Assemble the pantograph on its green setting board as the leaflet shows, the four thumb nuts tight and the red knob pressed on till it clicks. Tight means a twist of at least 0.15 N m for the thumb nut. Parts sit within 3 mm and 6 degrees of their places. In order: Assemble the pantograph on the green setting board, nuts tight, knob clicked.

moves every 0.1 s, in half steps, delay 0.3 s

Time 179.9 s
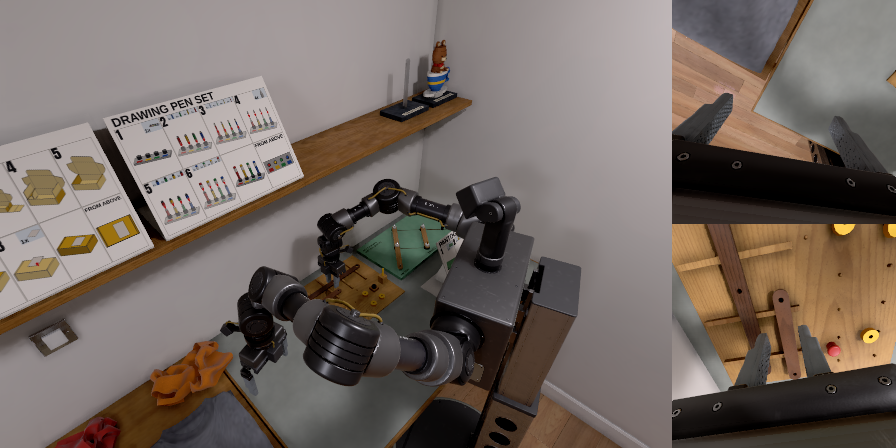C536 R481780524500600500570500428038e536689542 L450713387500600500549500587110e496628346

R490524493
R497518496
R501512498
hold
R500502500
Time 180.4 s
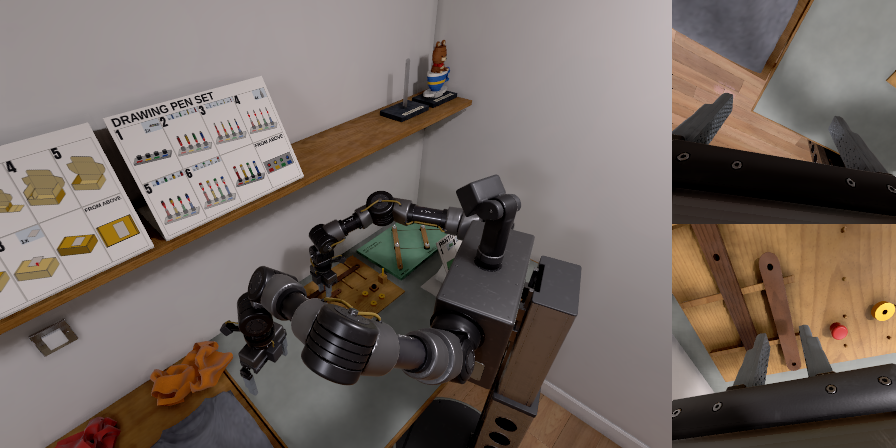C536 R477786520501600500568500427035e532694534 L450713387500600500549500587110e496628346

hold
hold
R501502503
R501506503
R499512502
R500518500500502500503
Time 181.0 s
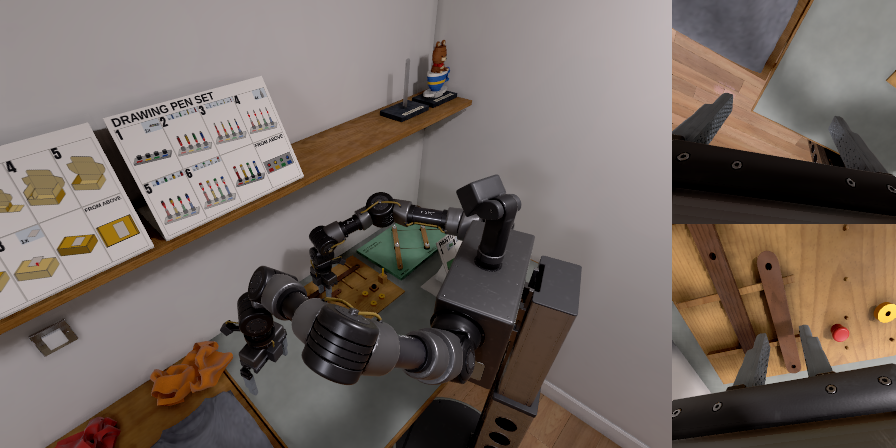C536 R477787520500600500568500427035e532695534 L450713387500600500549500587110e496628346

R500526500
R500528500
R500526500500500500494
R500522500
R500518500
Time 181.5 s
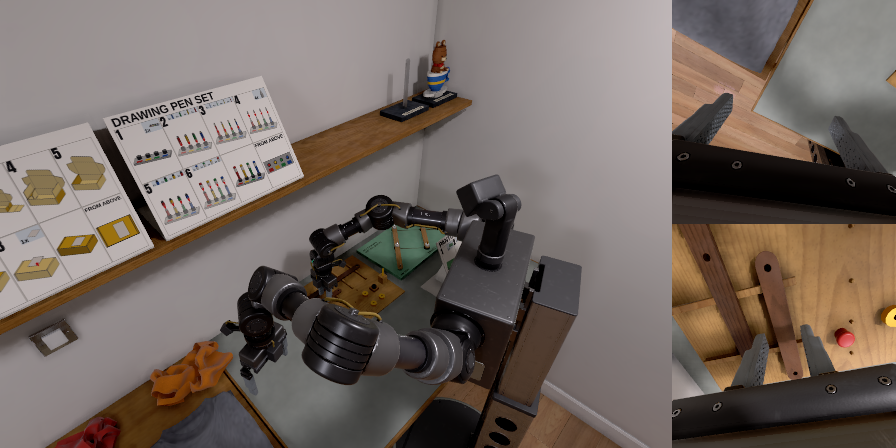C536 R477792520500600500567500426038e531698533 L450713387500600500549500587110e496628346

R499512502
hold
hold
hold
R500500500500500500468
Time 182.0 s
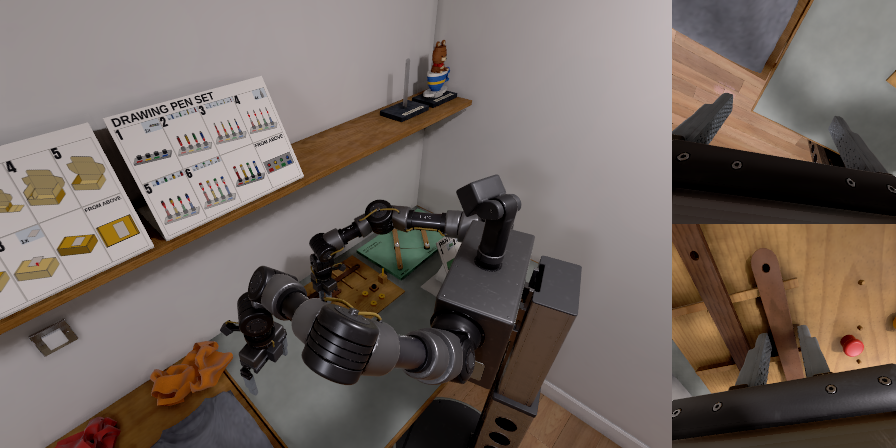C536 R476796520501600500567500426032e531701531 L450713387500600500549500587110e496628346

hold
hold
hold
hold
hold
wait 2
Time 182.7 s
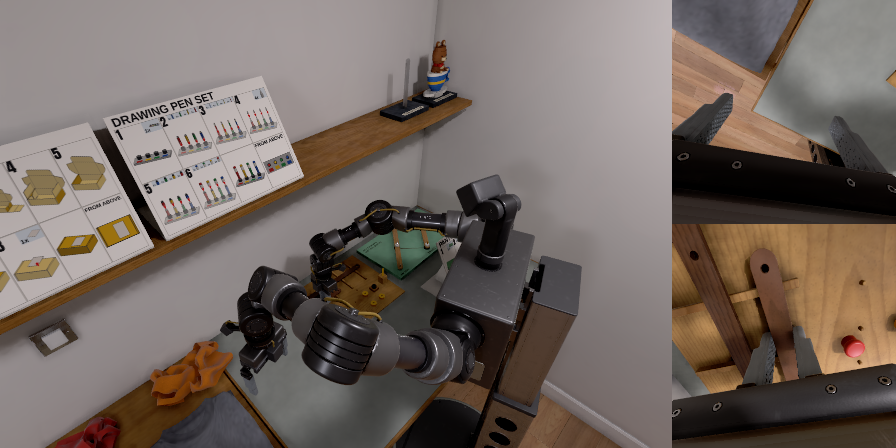C536 R476796520500600500567500426022e531701531 L450713387500600500549500587110e496628346

R500494500
R500490500
R500480500
R502470501
R506458505
R511454510
R520452519500502500500
R530452529
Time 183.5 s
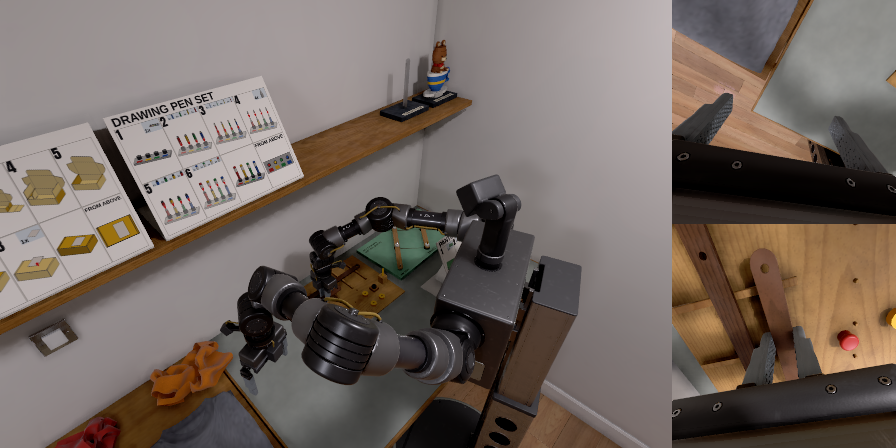C536 R477790520500600500567500426022e532697533 L450713387500600500549500587110e496628346

R541454538500502500500e533452563
R551456546500504500500
R558462554498506499500e549456571
R564470559498508499500
R571480564498510499500
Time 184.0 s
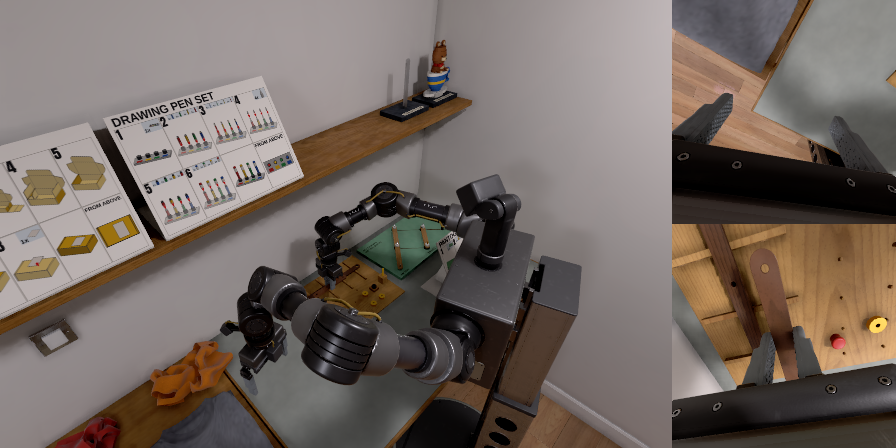C536 R484779527500600501566501425022e538687546 L450713387500600500549500587110e496628345

R574486566500514500500
R581494571501516498500
R584496573501516498500e579492571
R586498574500516500500
R586500574500516500500
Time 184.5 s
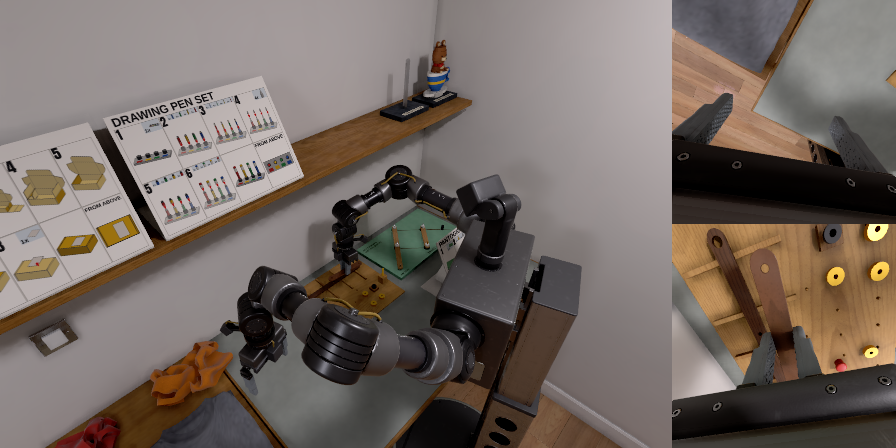C536 R502774543500600500558500419022e554683565 L450713387500600500549500587110e496628346

R586502574498518499500
R585502571498518499500e589498549
R585502567500520500500
R586500565501520498500
R587500563501522498500
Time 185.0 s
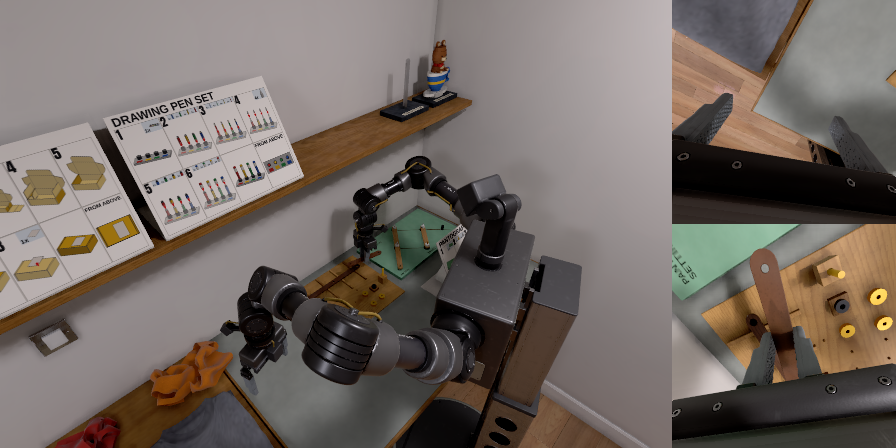C536 R522774561500600500546500411022e576683580 L450713387500600500549500587110e496628346

R588502562500524500500
R587502559500526500500
R586502556500526500500e591502519
R586502556501526498500
R586502556501526498500
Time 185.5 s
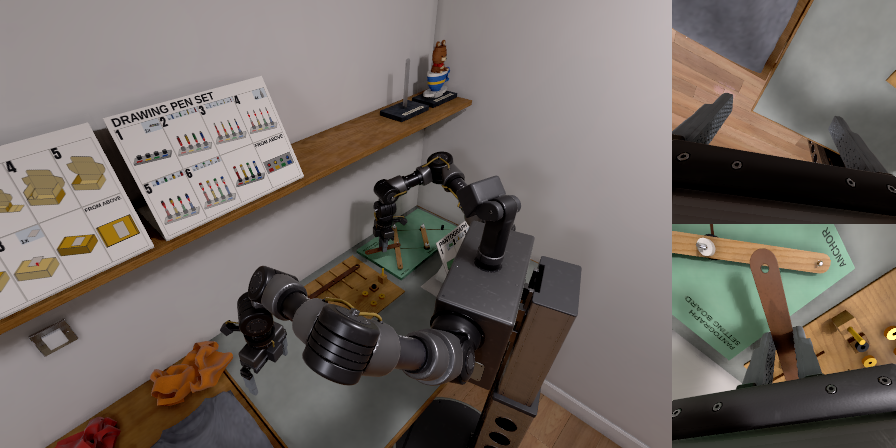C536 R543774576500600500528500404022e599684588 L450713387500600500549500587110e497628346

R586502556500524500500
R583504557500524500500
R575508551500520500500
R564510546501516498500
R547516535501510498500
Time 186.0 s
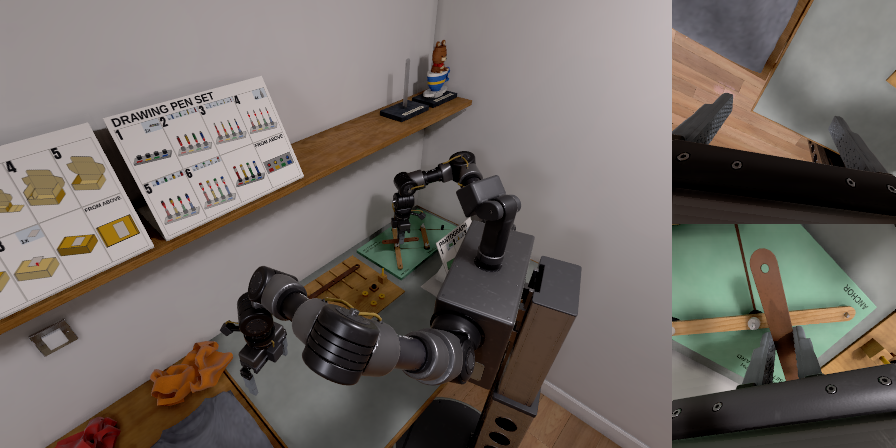C536 R564775590500600500507500400022e621686590 L450713387500600500549500587110e496628346

R534520526500506500500
R521524515
R514524507
R507524504e500502500
R502520501
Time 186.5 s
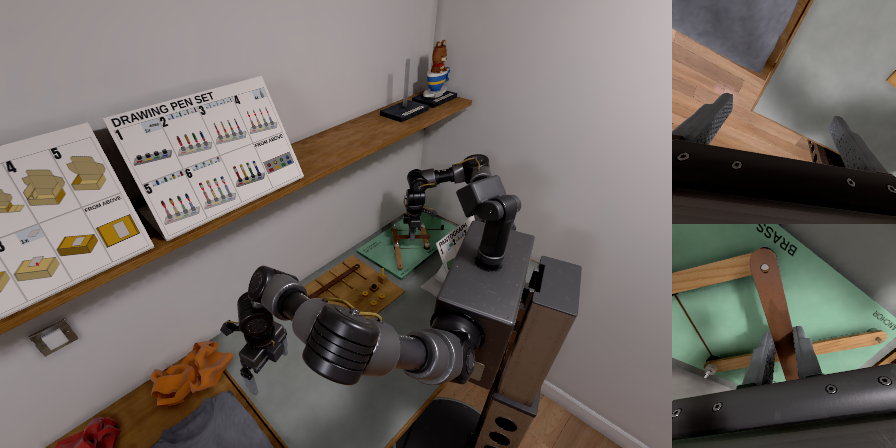C536 R575779598500600500499500400022e631689590 L450713387500600500549500587110e496628346

R500512500
R500506500
hold
hold
R500500500
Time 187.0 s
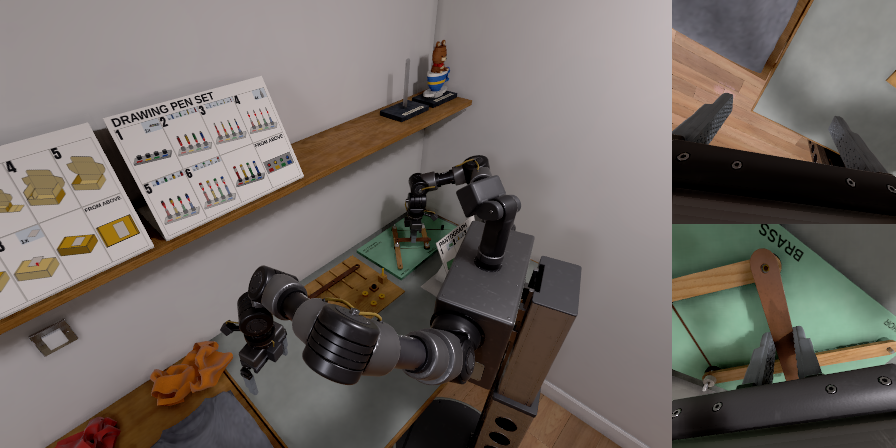C536 R576784598500600500499500400022e631690590 L450713387500600500549500587110e496628346

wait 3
R501500498
R501502498
R500504500
R499506502
R500506500
R500508500
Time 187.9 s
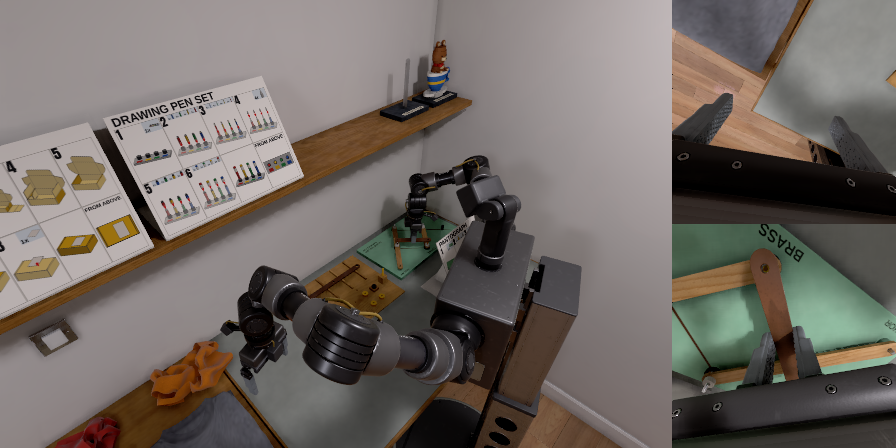C536 R577784598500600500499500400022e631690590 L450713387500600500549500587110e496628346

R498508499
R498506499
R500506500
R500506500
R500506500
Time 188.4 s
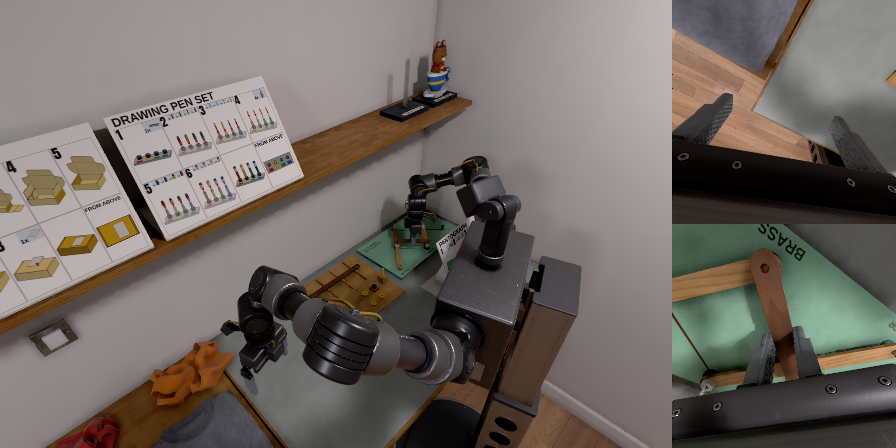C536 R576786598500600500499500400022e630691590 L450713387500600500549500587110e496628346

R500506500
R500506500
R500506500
R500504500
R500504500
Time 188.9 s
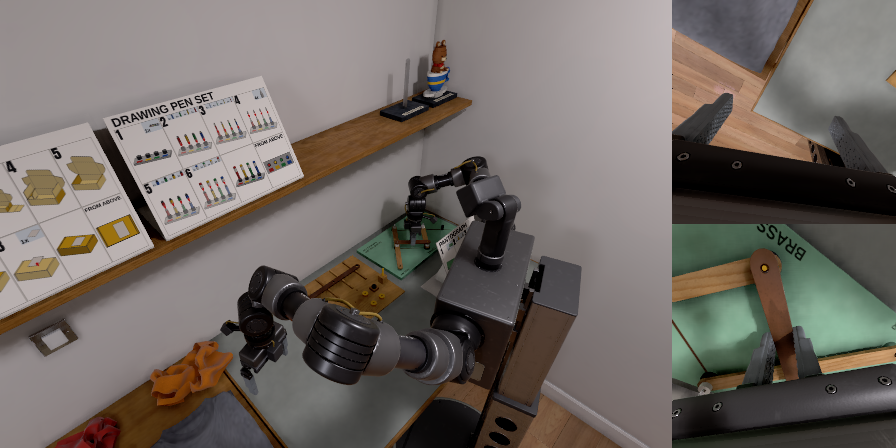C536 R576787598500600500499500400022e630691590 L450713387500600500549500587110e496628346

R500506500
R500506500
R502506501
R502504501
R500506500
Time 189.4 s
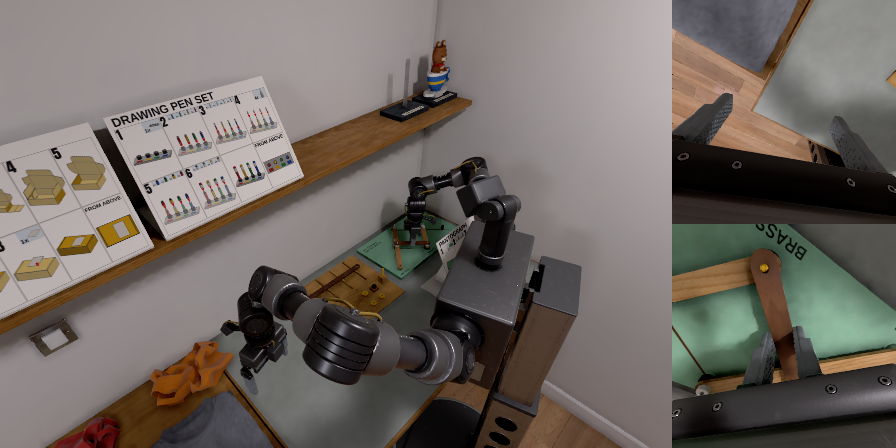C536 R576789598500600500499500400022e630692590 L450713387500600500549500587110e496628346

R500504500
R500504500
R500500500
hold
hold
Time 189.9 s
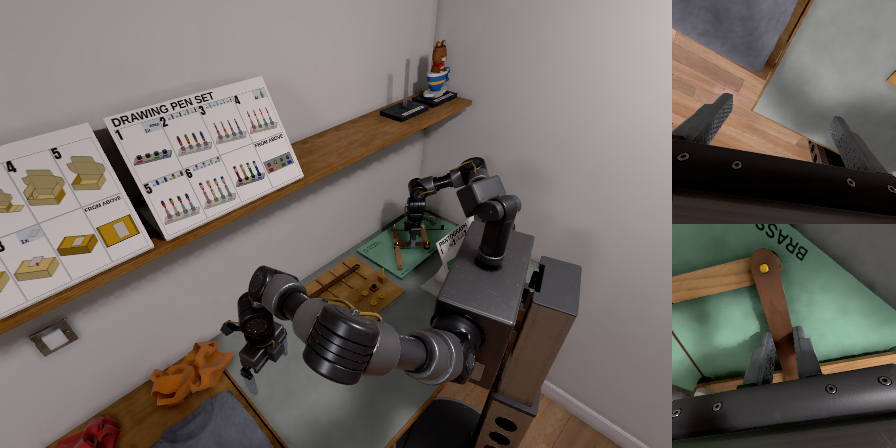C536 R576790598500600500499500400022e629692590 L450713387500600500549500587110e496628346

hold
hold
hold
R500500500500500500515
R500500500500500500512
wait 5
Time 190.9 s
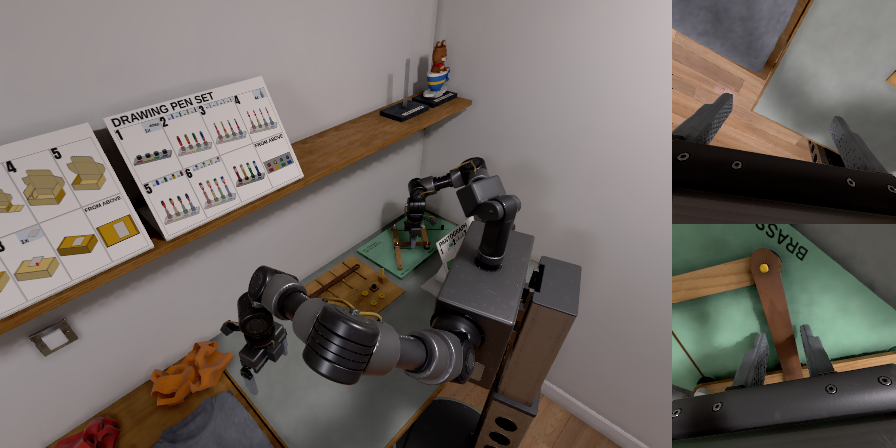C536 R576790599500600500499500400034e629692590 L450713387500600500549500587110e496628346

hold
R501494498
R501488498
R498478499
R496470498
R486462493500498500500
R477458484500496500500
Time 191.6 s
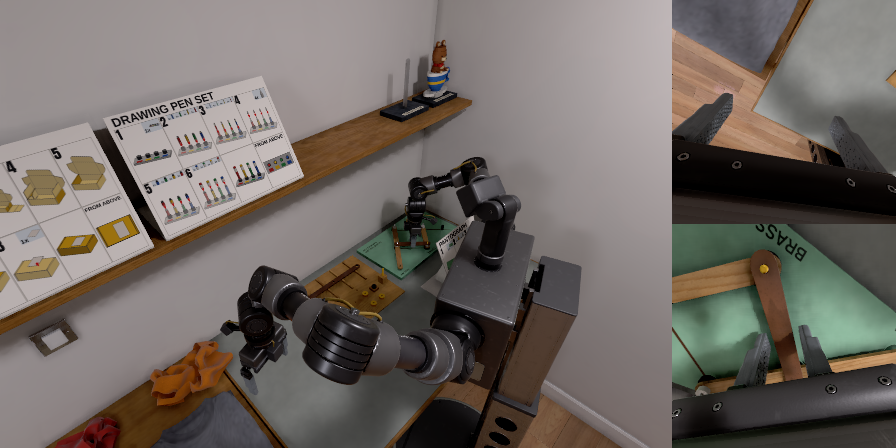C536 R576788598500600500499500400034e630692590 L450713387500600500549500587110e496628346

R458460472500492500500
R443466463500488500500
R427476454500484500500
R418484450500484500500
R410492444500482500500e404482495
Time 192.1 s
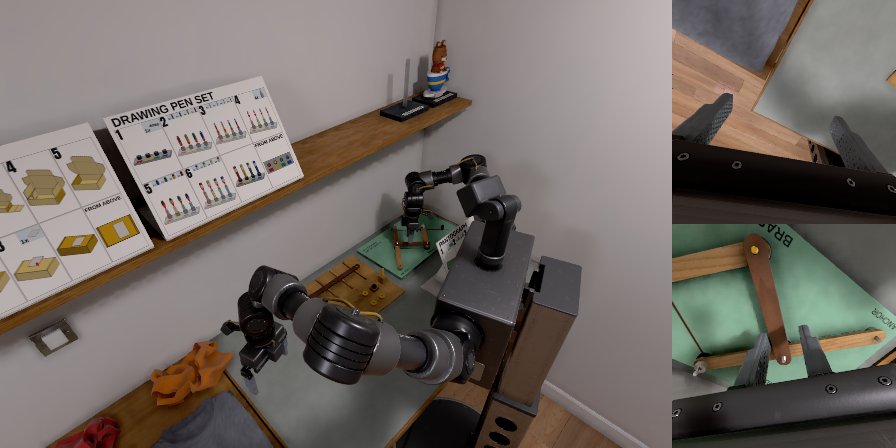C536 R569778594500600500504500400034e625688590 L450713387500600500549500587110e496628346

R404494441500480500500
R401496439500478500500
R401498439500478500500
R402504438500478500500
R400504437500478500500
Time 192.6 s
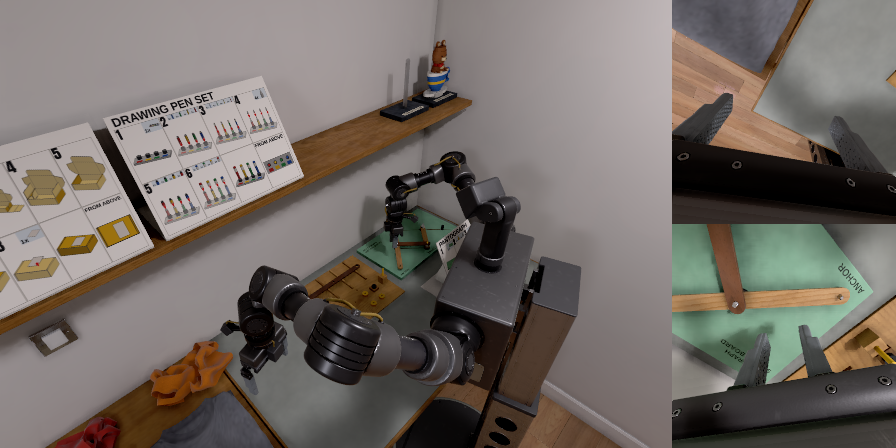C536 R547776580500600500520500402034e603685589 L450713387500600500549500587110e497629346

R401504435500478500500
R401502435500478500500e395496455
R401502435499478502500
R402504438499478502500
R403506438500478500500
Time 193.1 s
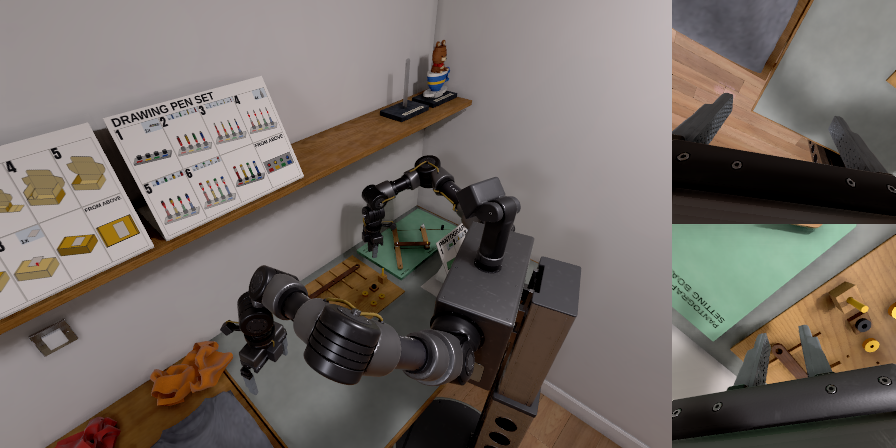C536 R523777565501600500537500407034e576685580 L450713387500600500549500587110e497629346

R402504438500478500500
R400504437500478500500
R402504437501480503500e414500412
R403504438501480503500
R406504442501480503500
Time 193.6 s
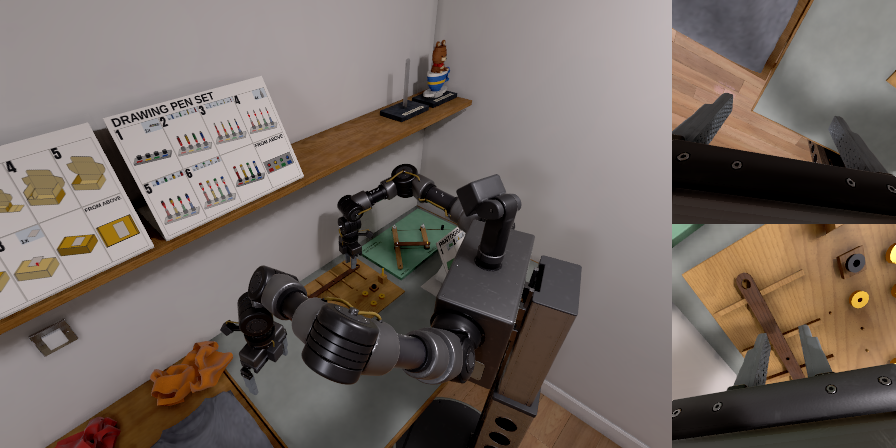C536 R498778550501600500554499416034e553686564 L450713387500600500549500587110e496628346

R416508449500484500500
R430516456500488500500
R449524468500492500500
R464528478
R479526489
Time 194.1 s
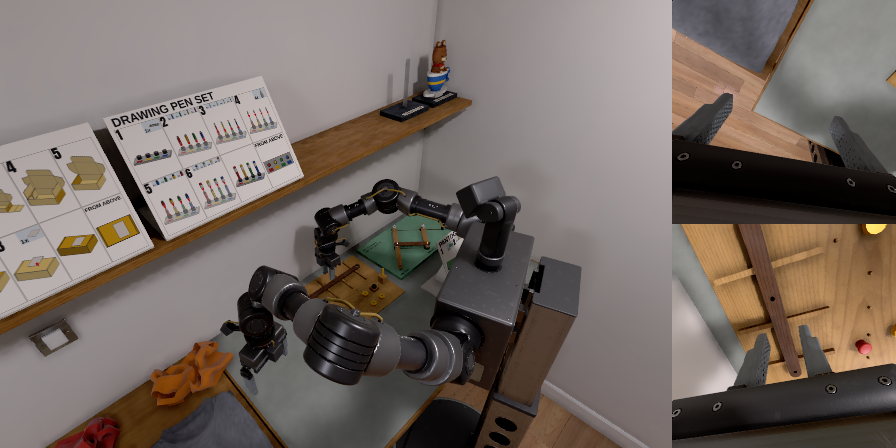C536 R477780536501600500566499425034e535689540 L450713387500600500549500587110e497629346

R489524495
R498518499
R500514500
hold
R500502500
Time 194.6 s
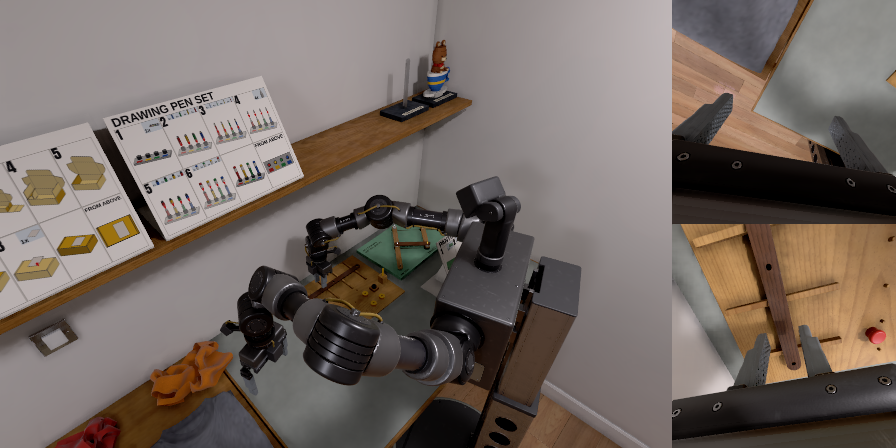C536 R472786533501600500567499426034e530696531 L450713387500600500549500587110e497629346

hold
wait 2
R500502500
R500506500
R500512500
R500518500502498501503
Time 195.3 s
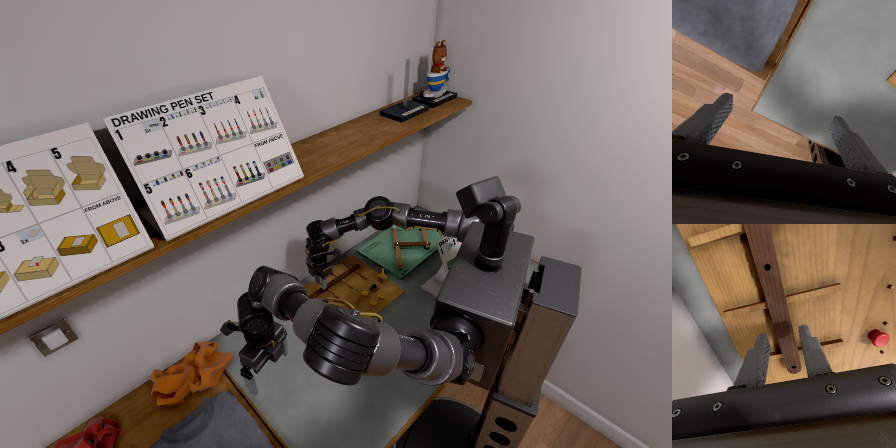C536 R472787533500600500567500426034e530696531 L450713387500600500549500587110e497629346

R502524501
R502528501
R502526501500500500495
R500522500
R500516500
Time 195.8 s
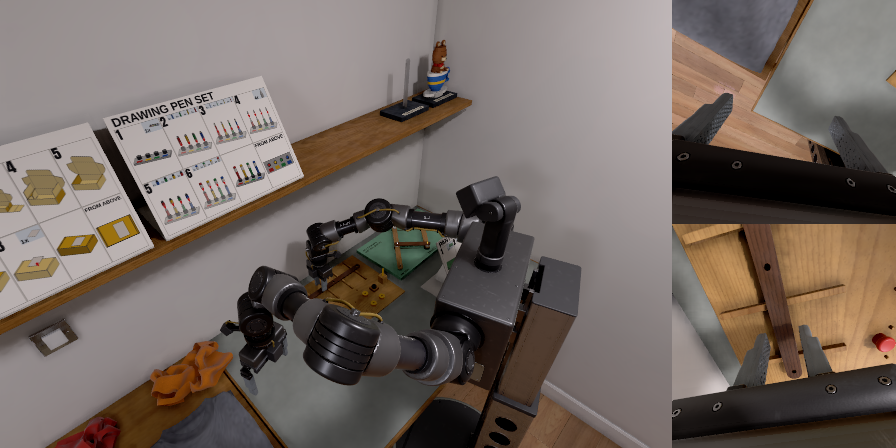C536 R472791533500600501568500426037e530700530 L450713387500600500549500587110e497629346

R500510500
R500504500
R500502500
hold
R500500500500500500468
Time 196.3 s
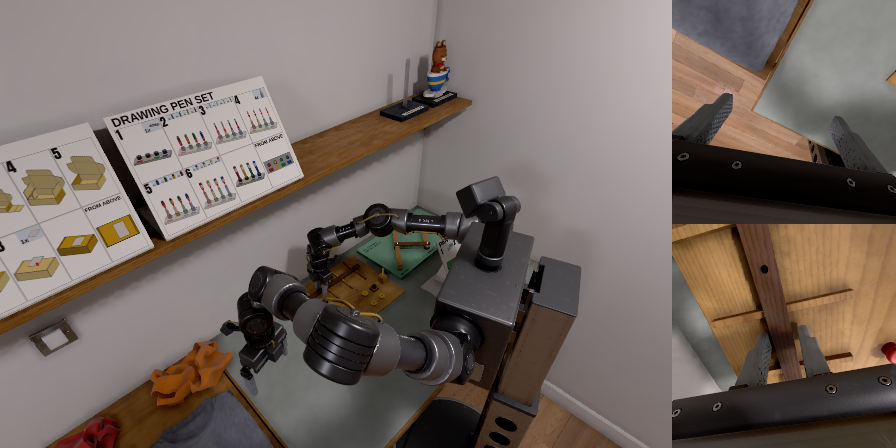C536 R472795533500600500568500426032e530703529 L450713387500600500549500587110e497629346

hold
hold
hold
hold
hold
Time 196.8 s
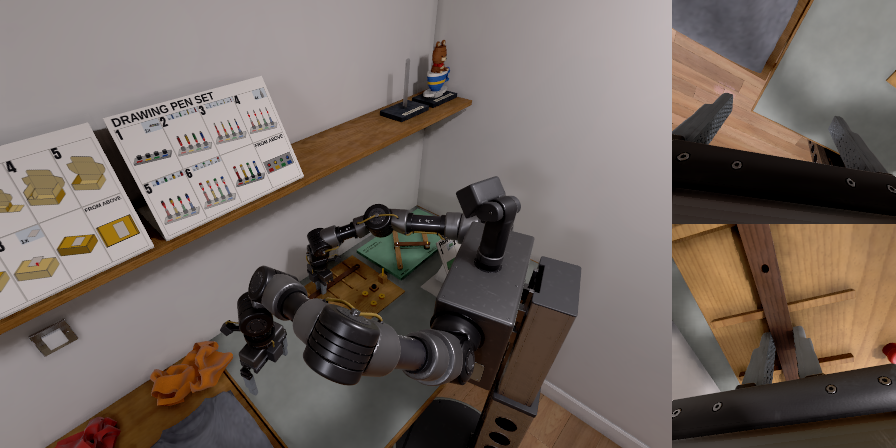C536 R472795533500600500568500426022e530703528 L450713387500600500549500587110e497629346

R500496500
R500490500
R500480500
R502472501
R505464503
R510458507
R517456515
R526456524
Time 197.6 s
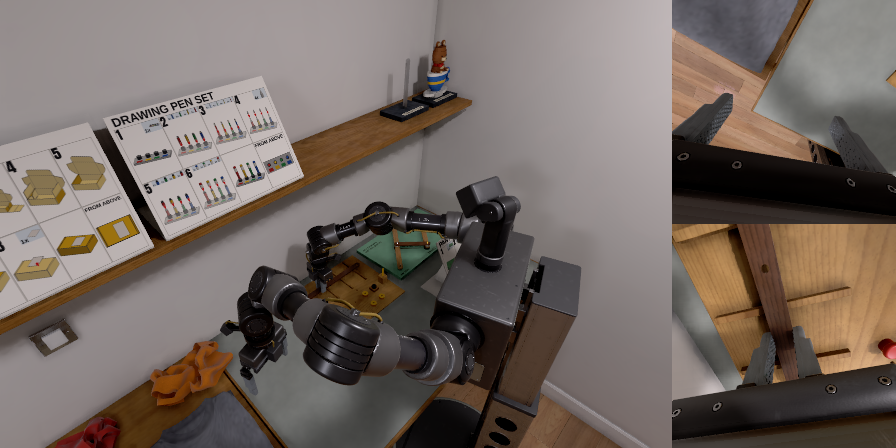C536 R472791533500600501568500426022e530699531 L450713387500600500549500587110e497629346

R537458534
R547460541e540456572
R556464548498502499500
R561468553
R564474556498506499500
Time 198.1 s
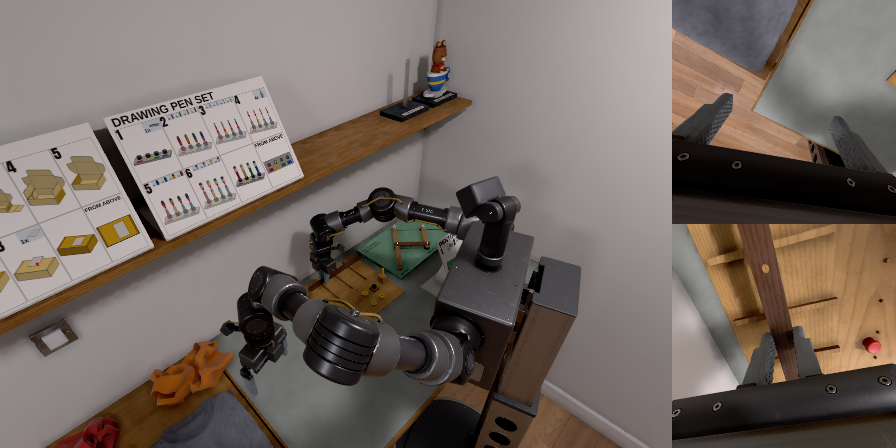C536 R478781538500600501568501426022e537689544 L450713387500600500549500587110e497629346

R565480562500510500500
R571488569500514500500
R575492573500516500500e569486568
R579498575499518497500
R579498575501518498500
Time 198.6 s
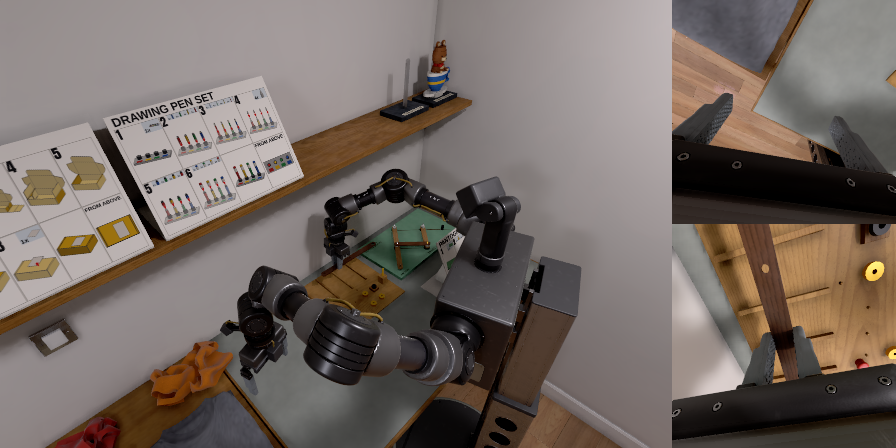C536 R493774552499600500564501423022e551684562 L450713387500600500549500587110e497629346

R579502575500518500500
R578498577500518500500
R579498575498518499500
R577498574501520498500e575494537
R577498574501520498500
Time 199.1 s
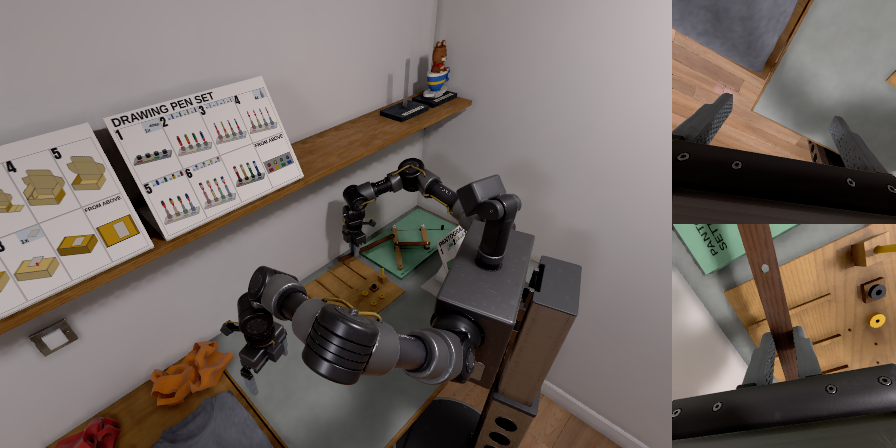C536 R511774570500600500552500415022e570682577 L450713387500600500549500587110e496628346

R577498574500518500500
R577500574500518500500
R580502573500520500500
R580500573501520498500
R578500572501520498500e568498516
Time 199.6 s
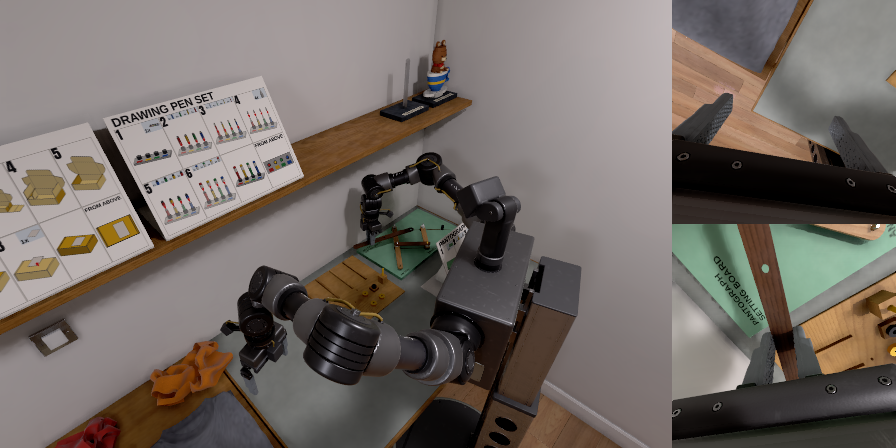C536 R530774588500600500538500407022e589683585 L450713387500600500549500587110e497629346

R575500573500520500500
R573502572500520500500
R576502571500520500500
R578502572503520499500
R578504572503518499500
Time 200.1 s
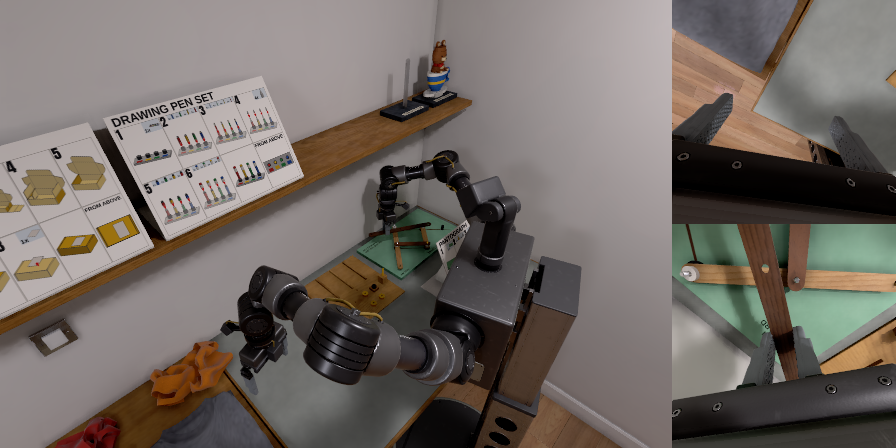C536 R549774606500600500522500402022e605684589 L450713387500600500549500587110e497629346

R574506571501518498500e538504504
R570508566500516500500
R562510560500514500500
R548514546
R534518535501506498500
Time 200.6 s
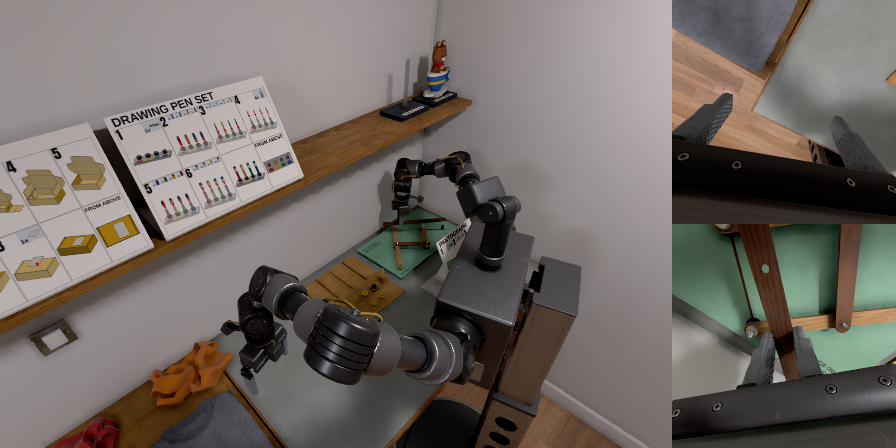C536 R568775623500600500506500400022e615685590 L450713387500600500549500587110e497628346

R522522522
R513524513
R505522507
R501518503
R500512500
